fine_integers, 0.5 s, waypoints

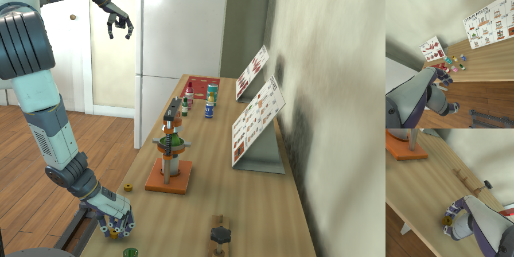R 232 -476 23, 0 0 -100, 96 -29 0, 18, tips 14 28 124, 24 62 126, 6 60 125, -10 42 56, -22 42 51. L 471 328 383, 0 0 -100, -100 0 0, 52, tips 15 -13 124, 24 -80 125, 7 -80 125, -10 -40 66, -21 -39 60. Base. Camera 35 -1243 636, 43 82 -38, 90 -44 7
23162,-47596,2276,25264,18653,-17,1814,1421,2805,12417,2376,6188,12566,579,6050,12469,-1009,4208,5598,-2198,4226,5082,47102,32774,38280,-22149,22187,6,5227,1473,-1278,12444,2380,-7996,12538,656,-8014,12526,-974,-4016,6570,-2100,-3865,5987,0,0,0

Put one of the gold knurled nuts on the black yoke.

27286,-43776,11373,19427,24655,-18,358,1714,5093,11639,2203,4883,12167,539,5101,12022,-1061,4168,5657,-2161,4229,5064,47067,32817,38273,-22151,22188,-2,5254,1471,-1294,12445,2425,-7988,12537,653,-8020,12522,-979,-4013,6554,-2070,-3859,5995,2,7,-1
